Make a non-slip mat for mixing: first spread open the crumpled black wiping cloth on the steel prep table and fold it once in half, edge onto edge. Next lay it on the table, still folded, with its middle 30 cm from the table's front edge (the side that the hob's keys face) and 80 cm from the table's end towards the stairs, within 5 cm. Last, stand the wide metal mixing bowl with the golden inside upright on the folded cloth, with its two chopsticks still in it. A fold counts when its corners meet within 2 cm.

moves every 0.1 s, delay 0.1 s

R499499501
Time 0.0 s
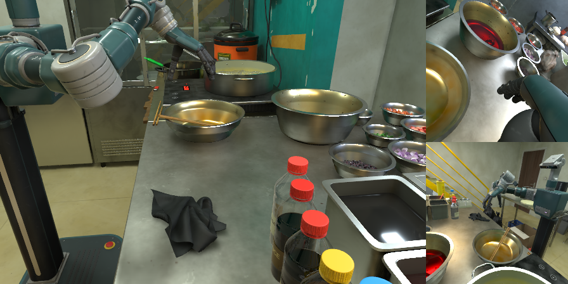C525 R482553471500600500599501511096t515488623i521606624m504606625r487607622l472604602e439533392

hold
Ri501500500r500489501l500498501
Ri502500500m501500500r500458494l502476507
Ri502500500m502500500r502437467l506446496
Rm502500500r503449447l507439468
Rr502477457l505461455
Rl501489465
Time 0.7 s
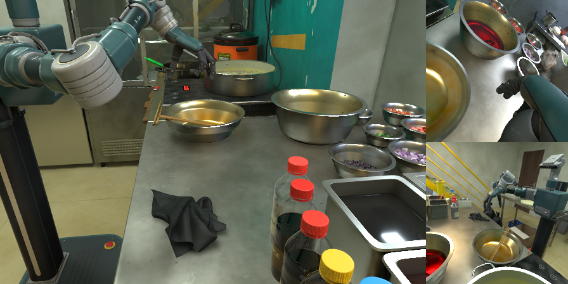C525 R482553471499600500599501511096t515488623i523605624m506606625r489543591l477550598e439533392

Rr500500496l500501484
Rr500500498
R499501500500501500500r500501495l501500497
R503504496500504501500r500500498
R510510490500509503500r500500498e496498494
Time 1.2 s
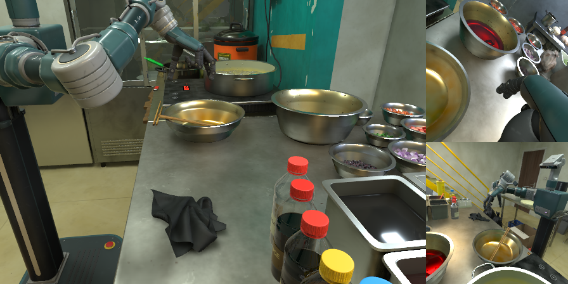C525 R482553470499600500600501510096t515488623i523606624m506606625r490540567l479539560e439534392

R518517481501515505500r500500499e494495493
R524523471501522506500e492495490
R528529459501528506500e489494487
R531533447501533505500e488492487
R531537435500537504500e486493485
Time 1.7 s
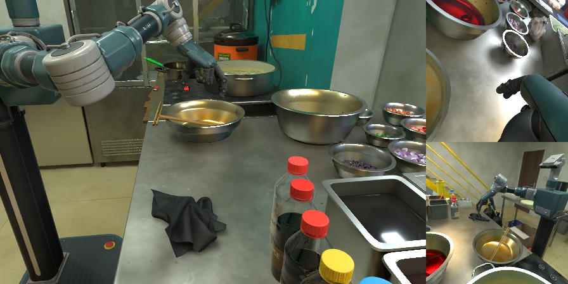C525 R493564456490599503596510474096t515488623i523606624m506606625r490540567l479539560e435531387

R528539424499540503500e485492485
R522539415498541501500e484493485
R515536410496541499500e484497485
R507532409495539497500e486498487
R500528413494536497500e487496489
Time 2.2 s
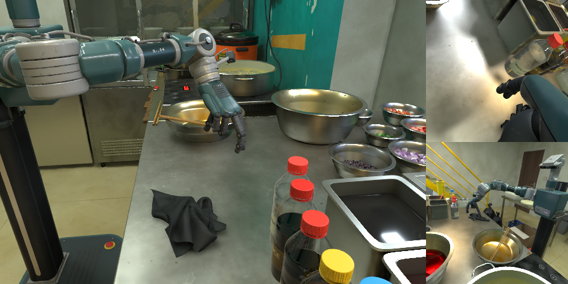C525 R504582419491599508562512422096t515488623i523606624m506606625r490540566l479539560e429528381

R495522421494531496500e486497489
R491516434494525496500e490498492
R491511450495519497500e492499494
R493506470496512498500e496501497
R496502487e499501499
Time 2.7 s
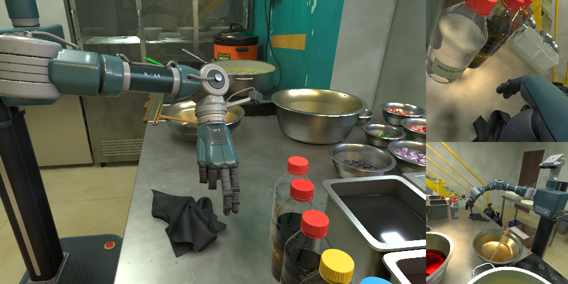C525 R502594379499600501514501401096t515488623i523606624m506606625r490540567l479539560e422527376

R498500497
hold
hold
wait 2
R498498502
R497498502
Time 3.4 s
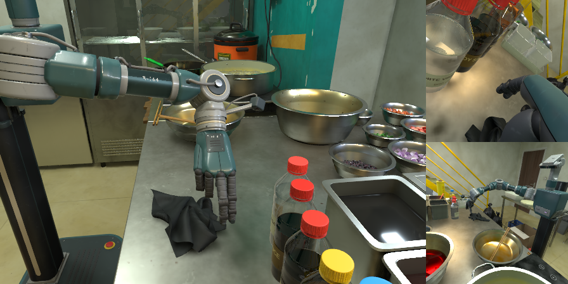C525 R502594378500600500512500401096t515488623i523606624m506606625r490540566l479539560e422527376

hold
hold
hold
R500507501t500504501i500493501m500496500
R500515501t500509501i500489501m500491500
R499520501500501500500t500511501i501486501m500488500
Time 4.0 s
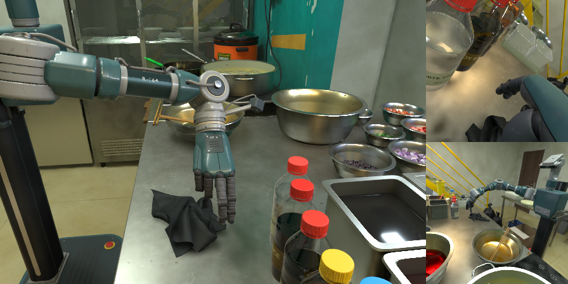C525 R502596378500600500512500401096t515490624i523601625m506604625r490540566l479539560e422527376

R499520501t500513500i501488500m500488500
R499520501t500512500i500489500m500488500
R500519501t500513500i500489500m500488500
R500519501t500514500i500488500m500488500
R499519501t500511500i500495500m500489500
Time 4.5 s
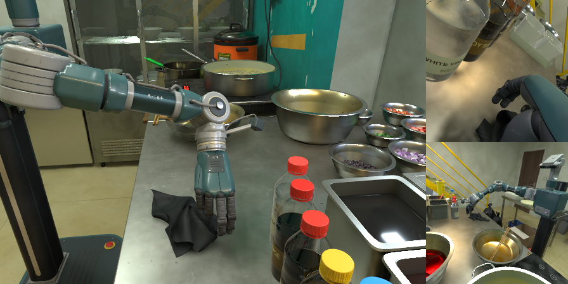C525 R502606378500600500511500401058t515510624i524582626m506584625r490540566l479539560e424531377

R499519501t500503500i500496500m500495500e505505504
R499517500t500502500i500498500m500496500e505504504
R499510501t500502500i500496500
Rt501512498i500493499m500494499r500500497l500501498
Rt501522495i499487497m500489497l501500497
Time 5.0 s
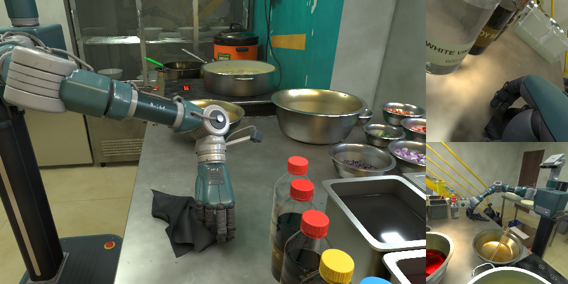C525 R502612378501600499511499401043t515517624i524576626m506575625r490540566l479539559e426533378

Rt501523495i499486497m500489497r500500497l501500497
R498507502t500509498i499489499m500495499r500500497l501501497
Rt499484504i500506502m500509503r500500502l500500502
Ri501511503r500500502l500500503
Rt499485503i501513503
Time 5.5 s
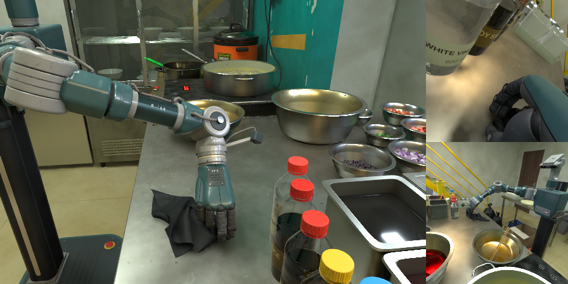C525 R502612378501600499511499401026t516529623i523569624m506571624r490540565l479539558e426533378

R498505501t499487502i501512502m500506502r500501501
R498503500t499488501i501511501m501505501
R498503499t500490501i501511501
Rm501504501
R497503500t500496500
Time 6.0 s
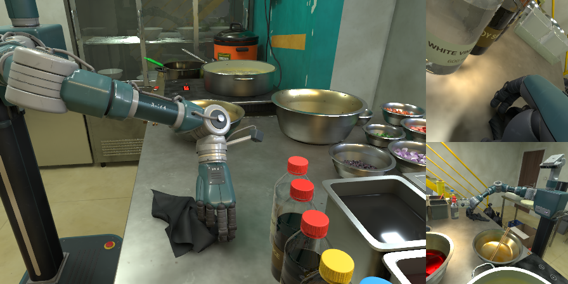C525 R503612378500600500511500401046t515516625i524577626m507576625r490540566l479539559e426533378

Rt500498500
R499499501500500500500t500503500i500501500m499500500
Rt501511499i500495499m499496499r500500499l500500499
Rt501517497i499491498m499493498r500500497l500500497
Rt501516497i499491498
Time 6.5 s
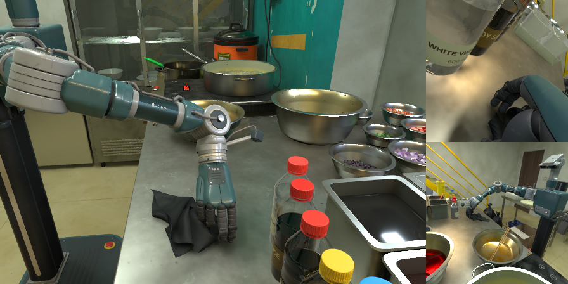C525 R503612378500600500511500401036t516522624i524574625m506573624r490540565l479539558e426533378

R498499501t500511498i499493499m500494499r500500497
Rt499492502i501502501m501503502r500500502l500500502
Rr500500502l500500502
R499500500t499494502i501502501m500501501r500500503l500500503
Rt500504500i500496500m500495500
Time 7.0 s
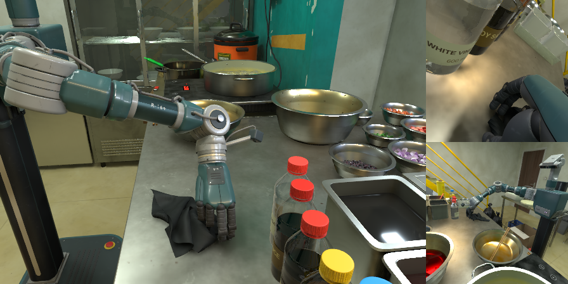C525 R502612378500600500511500401035t515523624i524572625m507572625r490540565l478539558e425533378

hold
Rt500506500i500495500m500495500
Rt500505500i500496500m500495500
Ri500496500m500495500
R499501500t500505500i500496500m500495500
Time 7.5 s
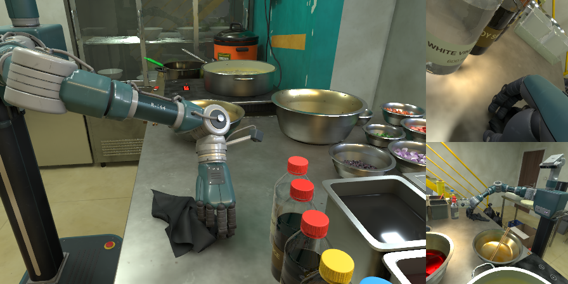C525 R502612378501600500511500401022t515528625i524566625m506564625r490540566l478539560e425533378

Rt500505500i500496500m500495500
Rt500505500i500496500m500495500
Rt500506499i500495500m500495500
Rt500507499i500496500m500495500
Ri500495500m500495500
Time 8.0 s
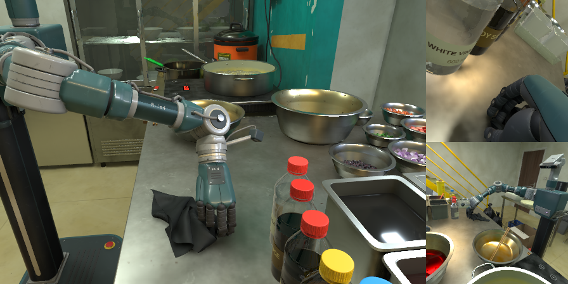C525 R503612378501600500511500401009t515533624i524559625m506556625r490540566l478539560e425533378

Rt500505500i500495500m500495500
R498501501t500504500i500495500m500495500
Rt500504500i500495500m500495500
Rt500505500i500495500m500495500
Rt500506499i500495499
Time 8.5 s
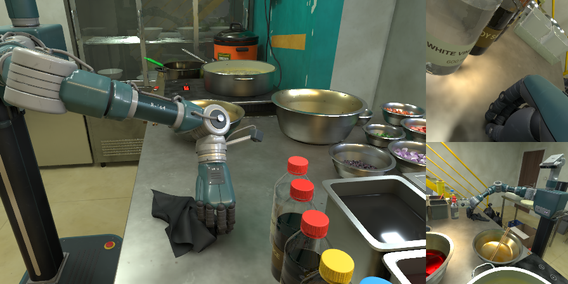C525 R502612378501600500511500401000t515537625i524552626m507550626r490540566l478539560e425533378

Rt500507499i499496499m499497499
Rt502522492i497491496m498489494r500500499l501500498
Rt504536483i495485493m497483490r500500497
R498501501t506543475i493481490m498479486l501500497
R496486502t506541476i495481490r500500497
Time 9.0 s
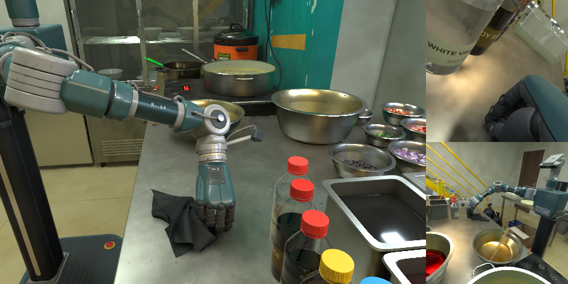C525 R502612378500600500511500401000t515540625i521549625m505549626r490540564l479539558e426533378

R492464504r500500497l501500497
R490447505i495486492r500500497
R489442506t505539477r500500497l500500498e486482492
R489443506i495485492r500500497l500500498e488482494
R488444506l500500498e489484495
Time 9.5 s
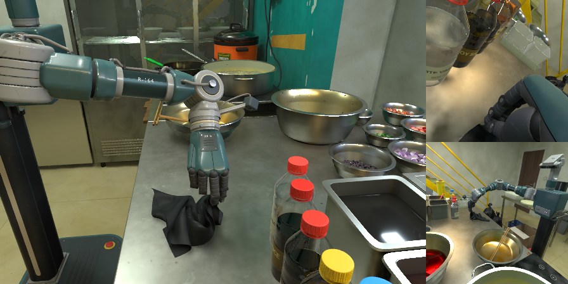C525 R499591380501600500511500401000t516541624i524545624m507549626r490540560l479539554e420527374

R485446506500500501500r500501498l500501498
R482447507
R480454506500495501500l500501499
R481464505500488500500r499501499l500501499
R481472504500483500500
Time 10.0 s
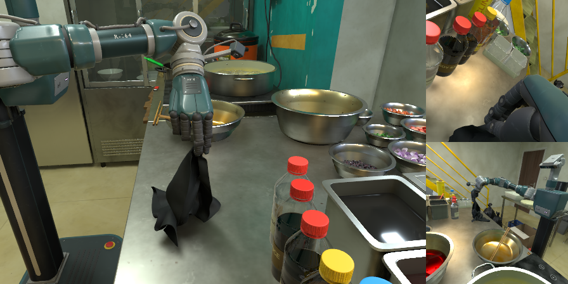C525 R490564383500600500519500402000t516541624i523546624m506549626r490541557l479541552e411521370

R481475504500481500500r499501499l500501499
R480476505500480500500r500502499
R479477505499480500500
R478477505499480500500
R477478505500481500500
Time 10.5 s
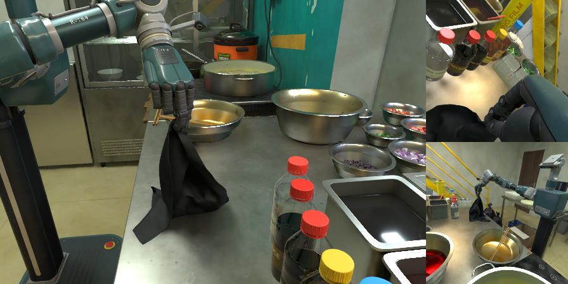C525 R480552384500600499551499414000t516542624i523547624m506549626r490543556l478542551e398525364

R476478505500481500500
R475479505500480500500
R475479505500480500500
R476479505500480500500
R476479505500481500500
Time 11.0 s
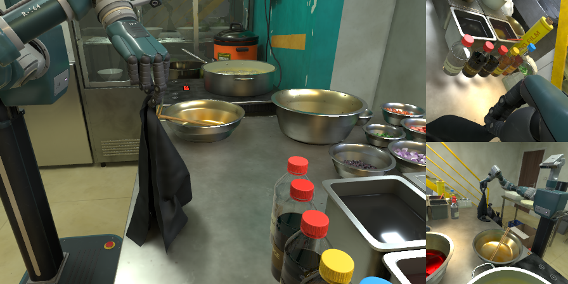C525 R468542386501600500577499437000t516542624i523547624m506549626r490543556l478542551e388532360

R476479504500481501500
R476481504500480500500
R475484504500480500500
R474488503500480500500
R473490502500481500500
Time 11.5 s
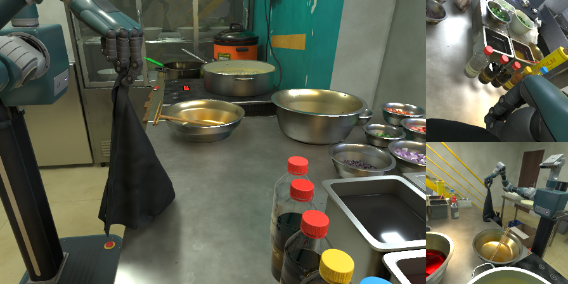C525 R457534388501600500593499464000t516542624i523547625m506549626r490543556l478542551e382536359

R470496501500481500500e486523500
R466501500500480500500e484526501
R463507499500480500500e475530501
R461513498500480501500e469528503
R461518497500481501500e463529505
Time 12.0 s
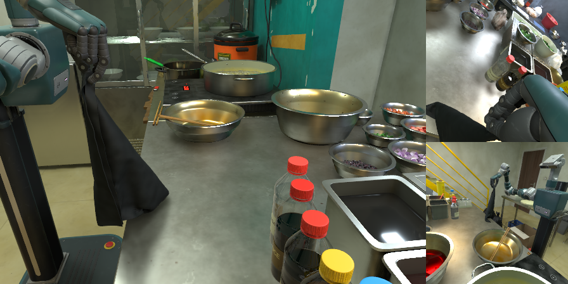C525 R441534387501600500600499498000t517542624i524547625m506548625r490543556l478542551e374547359

R464520497500481501500e459526507
R468526497500482500500e456524511
R474532498500483500500e452522514
R481542499500486500500e450520518
R489549500500489501500
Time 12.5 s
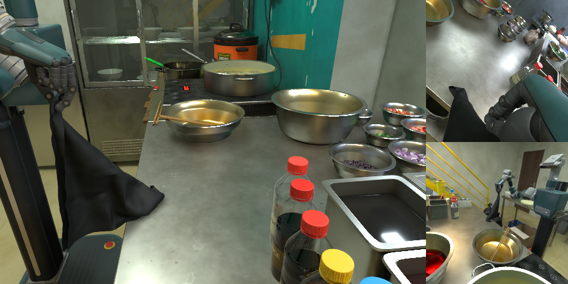C525 R424550386501600500595499531000t517542624i524547625m506548625r490543556l478542551e348562365

R496539500500494500500
R500518501500497500500
R501503501
hold
hold
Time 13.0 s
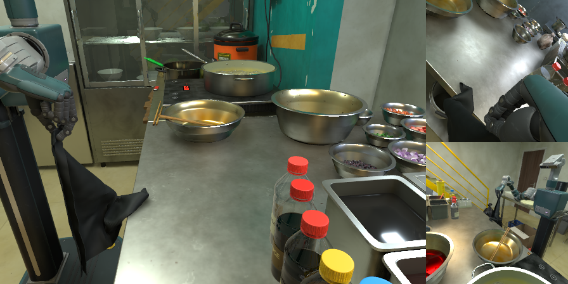C525 R423560386500600500593500537000t517542624i524547625m506548625r490543556l478542551e341566369

hold
hold
R501500501
hold
hold
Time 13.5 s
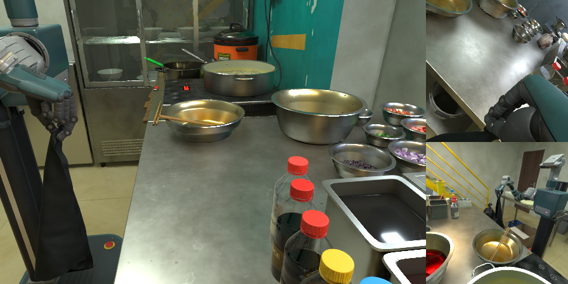C525 R423561385500600500593500537000t517542624i524547625m506548625r490543556l478542551e341566369

hold
hold
hold
hold
hold
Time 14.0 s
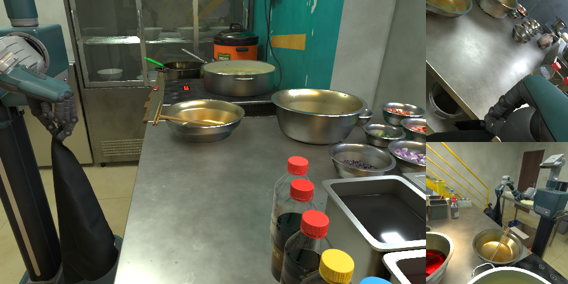C525 R423561385500600500593500537000t517542624i524547625m506548625r490543556l478542551e341566369

hold
hold
hold
hold
hold
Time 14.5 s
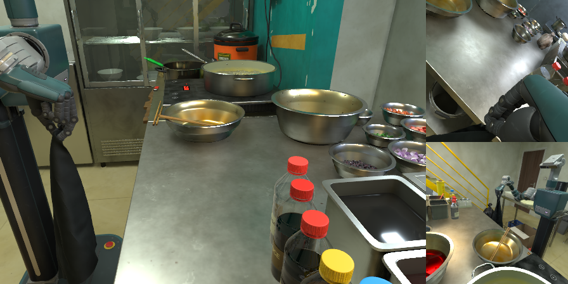C525 R423561385500600500593500537000t517542624i524547625m506548625r490543556l478542551e341566369

hold
hold
hold
hold
hold
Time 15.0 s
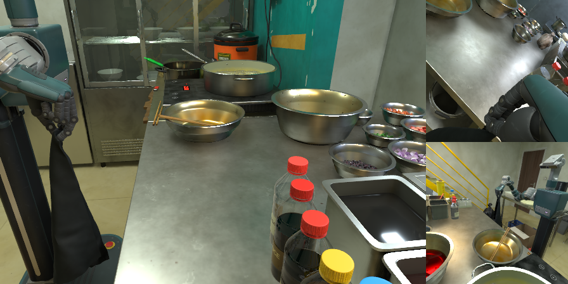C525 R423561385500600500593500537000t517542624i524547625m506548625r490543556l478542551e341566369

hold
hold
hold
hold
hold
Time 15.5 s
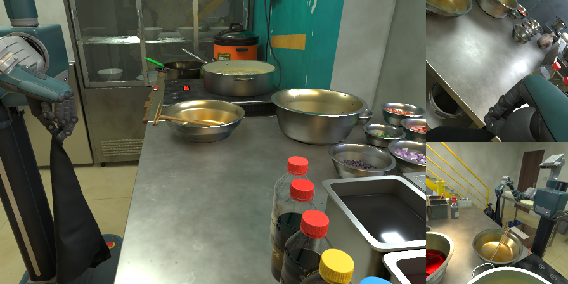C525 R423561385500600500593500537000t517542624i524547625m506548625r490543556l478542551e341566369

hold
hold
hold
hold
hold
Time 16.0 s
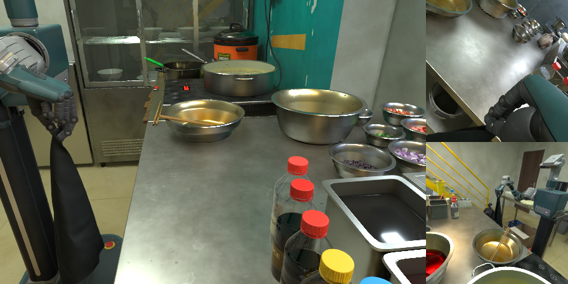C525 R423561385500600500593500537000t517542624i524547625m506548625r490543556l478542551e341566369

hold
hold
hold
hold
hold
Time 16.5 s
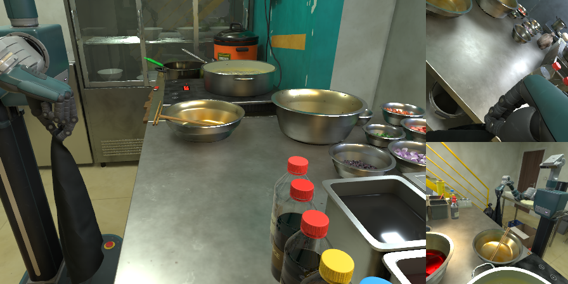C525 R423561385500600500593500537000t517542624i524547625m506548625r490543556l478542551e341566369

hold
hold
hold
hold
hold
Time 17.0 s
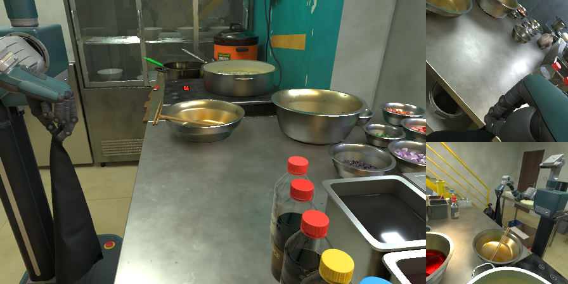C525 R423561385500600500593500537000t517542624i524547625m506548625r490543556l478542551e341566369

hold
hold
hold
hold
hold
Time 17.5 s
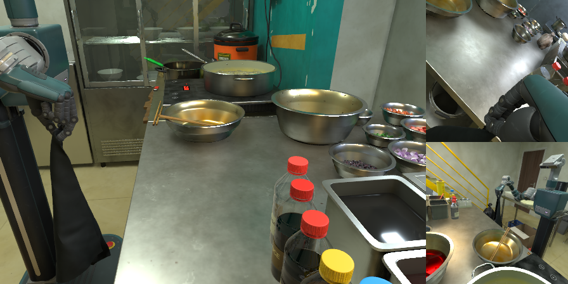C525 R423561385500600500593500537000t517542624i524547625m506548625r490543556l478542551e341566369

hold
hold
hold
hold
hold
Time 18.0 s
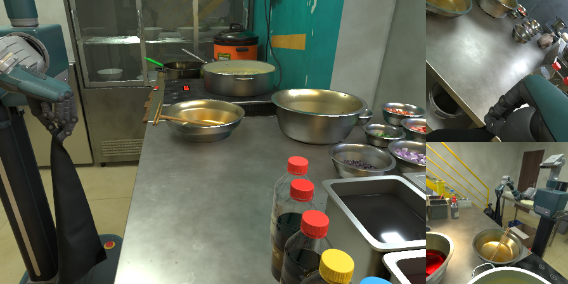C525 R423561385500600500593500537000t517542624i524547625m506548625r490543556l478542551e341566369

hold
hold
hold
hold
hold
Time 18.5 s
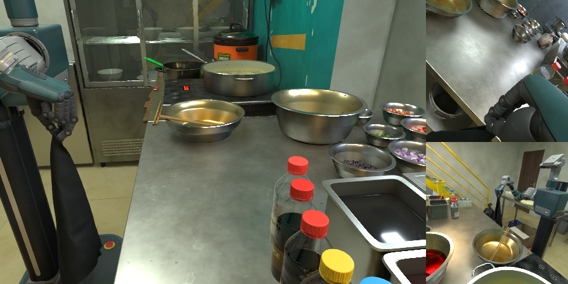C525 R423561385500600500593500537000t517542624i524547625m506548625r490543556l478542551e341566369

hold
hold
hold
hold
hold
